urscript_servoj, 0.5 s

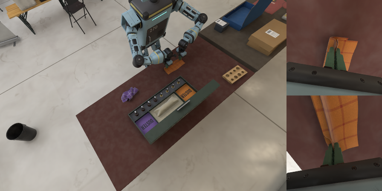R joints 75 29 -92 109 -118 84 -5, 363 -92 839, 0 0 -100, 100 -5 0, 3. L joints 81 28 -98 107 66 -79 -11, 373 91 840, 0 0 -100, 100 -5 0, 4. Torso joints 495. Base. Camera 1022 -785 2036, -41 21 -89, 60 79 -9
servoj([1.3144, 0.5143, -1.6003, 1.9086, -2.0619, 1.4617, -0.0895]) # right
rq_move(248) # right
servoj([1.4143, 0.4943, -1.7026, 1.8700, 1.1469, -1.3830, -0.1852]) # left
rq_move(247) # left
set_torso([0.495])
set_base([0.000, 0.000, 0.0000])

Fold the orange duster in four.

servoj([1.2588, 0.5193, -1.6406, 1.9681, -2.1395, 1.4524, -0.0167]) # right
rq_move(246) # right
servoj([1.3596, 0.5096, -1.7396, 1.9362, 1.0657, -1.3711, -0.1124]) # left
rq_move(245) # left
